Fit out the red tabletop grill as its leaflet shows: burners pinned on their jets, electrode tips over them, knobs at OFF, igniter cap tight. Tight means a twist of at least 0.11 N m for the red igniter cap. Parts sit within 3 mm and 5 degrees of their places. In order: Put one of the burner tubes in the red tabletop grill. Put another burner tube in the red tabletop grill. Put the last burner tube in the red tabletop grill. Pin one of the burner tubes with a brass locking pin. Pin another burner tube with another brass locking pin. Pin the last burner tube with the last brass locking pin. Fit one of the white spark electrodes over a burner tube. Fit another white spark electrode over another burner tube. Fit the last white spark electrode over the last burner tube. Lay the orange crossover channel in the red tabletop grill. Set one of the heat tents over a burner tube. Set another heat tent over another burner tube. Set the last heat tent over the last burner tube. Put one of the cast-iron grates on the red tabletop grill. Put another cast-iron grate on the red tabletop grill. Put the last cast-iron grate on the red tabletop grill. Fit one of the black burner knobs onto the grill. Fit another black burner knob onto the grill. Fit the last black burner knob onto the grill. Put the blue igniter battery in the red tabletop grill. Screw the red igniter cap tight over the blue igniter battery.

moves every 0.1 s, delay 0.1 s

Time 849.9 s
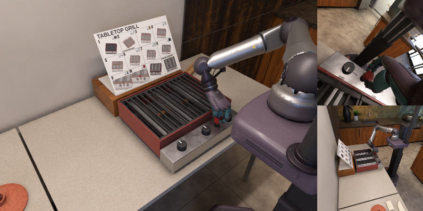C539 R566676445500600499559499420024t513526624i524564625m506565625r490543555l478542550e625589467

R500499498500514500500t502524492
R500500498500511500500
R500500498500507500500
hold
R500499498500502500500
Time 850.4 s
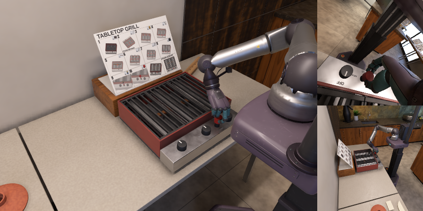C539 R566676445500600499544499410024t513526624i524564625m506565625r490543555l478542550e630589466

hold
hold
Rt503524492i497488496m501489495
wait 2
R500500498500508500500
R500500499500515500500
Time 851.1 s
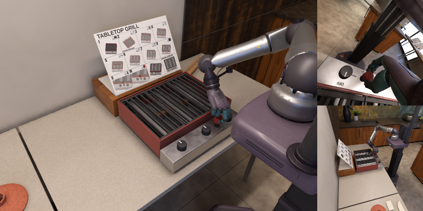C539 R566676445500600499543499410024t514525624i523564625m507565625r490543555l478542550e631589465

R501500499500522500500
R501499498500524500500
R500500498501525500500
R500500498500524500500e524505487
R500500499500522500500
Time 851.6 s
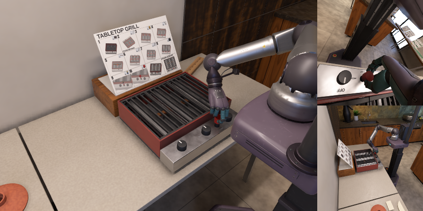C539 R566676445500600499518499402024t514525624i523564625m507565625r490543555l478542550e637590462

R500500499500519500500
R500500499500515500500t505525492i498489497
R500499499500511500500
R500499499500507500500
R500499498501504500500
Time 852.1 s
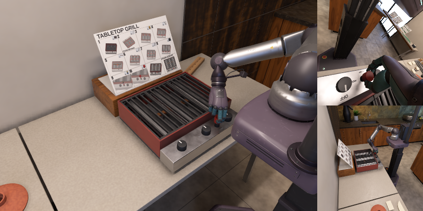C539 R566676445500600499492499400024t513526624i523564625m507565625r490543555l478542550e644591458

hold
hold
R500500499500501501500
hold
Rt507525492
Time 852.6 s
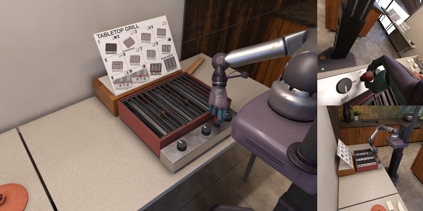C539 R566676445500600500489500401024t513525624i523564625m507565625r490543555l478542550e645591458

hold
hold
R499499499500508500500
R499499499500516500500
R499499499500522500500
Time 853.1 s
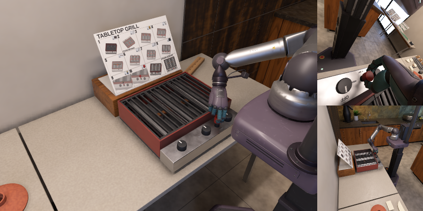C539 R566676445499600499486499401025t514525624i523564625m507565625r490543555l478542550e647591456

R500500498500525500500e521503484
R500500498500525500500e523503482
R500499498500526500500e523502481
R499499499500525500500t509526492m498488495e522501481
R498500499500526500500
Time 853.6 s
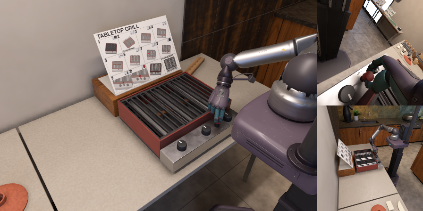C539 R566676445499600499457499410024t513526624i523563625m508566625r490543555l478542550e653592451

R498500500501526500500
R498499500501525500500
R498499500501523501500
R497499501501520501500i499492497m499486494
R497500501500516501500
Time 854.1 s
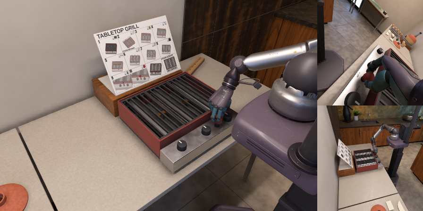C539 R566676444500600500430500429023t513527624i523562625m507566625r490543555l478542550e661591444

R497500501500512500500
R497500501501508500500t511525492i498494498
R497500502501505500500
hold
hold
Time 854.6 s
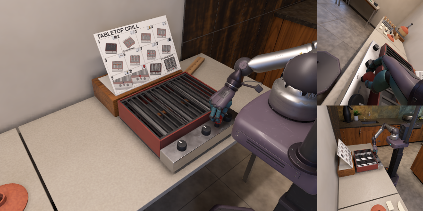C539 R566676444499600500420499440022t511526624i524561625m508566625r490543555l478542550e664589441

Rt513525491
hold
hold
Rt507513497i499497499m498492497
Rt499500500i500499500m500499500
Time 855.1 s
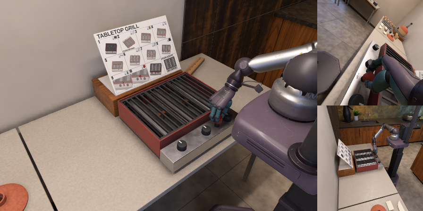C539 R566676444499600500420499441023t513526624i524561625m508566625r490543555l478542550e664590441

Rt499498500i500502500m500502500
R498500501t499496500i500504500m501504500
Rt500492500i500512500m500510500r500499502l500499501
Rt502493500i500513500m499508500r500498506l501498505
Rt502496500i499510500m499505500r500499504l500498504
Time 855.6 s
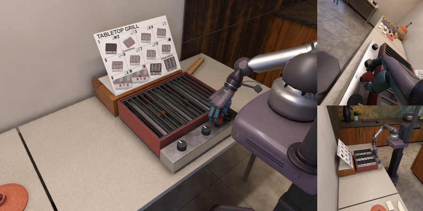C539 R565676445499600500419499441037t512520624i524570625m508573625r490542556l478541551e664590441

Rt502500500i499503500r500497504l501498506
Rm499500500r500499505
Rl501500504
Rl500500502
Rr500500502l500500502
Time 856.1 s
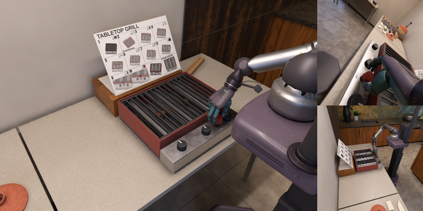C539 R565676445499600500419500442043t514518624i523575625m506576625r490540565l479539559e664589441

hold
Rr500500501
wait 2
R500488499
R501477499t501499500i500501500
R501468500e506484494
R500466501t501495500i500505500m500505500e506485495
R500466508500498500500
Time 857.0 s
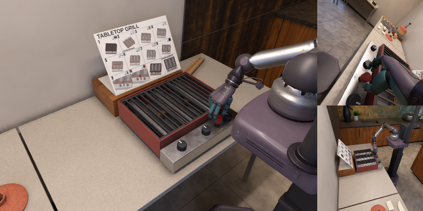C539 R565671445499600500419500442044t515517624i523576625m506576625r490540566l479539560e665586440

R500467515500495500500t500494500i500506500m500506500
R501467523500493499500t500494500i500506500m500506500
R501467526500492499500
R502467527500492499500t500493500i500507500m500507500
R503466527500492500500t500495500i500504500m500504500
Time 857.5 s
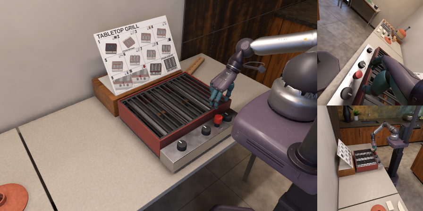C539 R566656452500600501423500436061t515509624i523585625m506585625r490540566l479539560e663579442

R504464530500493500500t500494500i500506500m500506500e491490508
R504462535500494500500t500496500e490490509
R505460539499494500500t500496500i500504500m500504500
R505459540499495500500t500496500i500503500m500504500
R505464534500496500500
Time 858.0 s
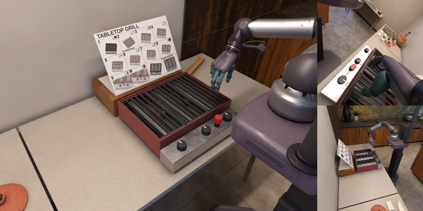C539 R568641466500600500430500429075t515502624i523592625m506592625r490540566l479539560e659575445

R503472526500497499500
R502482516i500501500
R501489510
R501495504500499500500
hold
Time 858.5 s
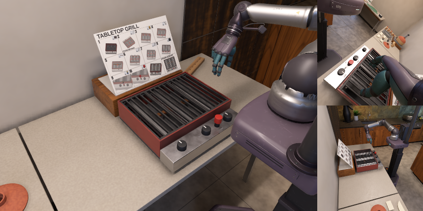C539 R569632475500600500432500427080t515499624i523594625m506594625r490540566l479539560e656572448

hold
hold
hold
hold
hold
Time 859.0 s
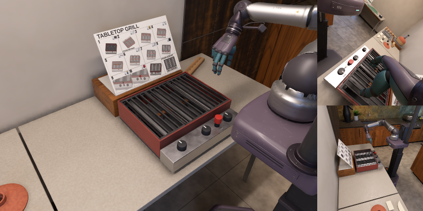C539 R569632476500600500433500426080t515499624i523594625m506594625r490540566l479539560e656572448

hold
hold
hold
hold
hold
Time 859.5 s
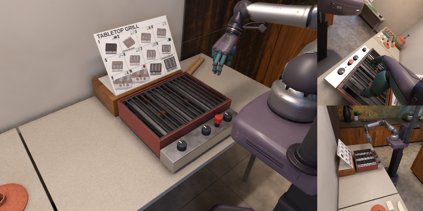C539 R569632476500600500433500426080t515499624i523594625m506594625r490540566l479539560e656572448

done
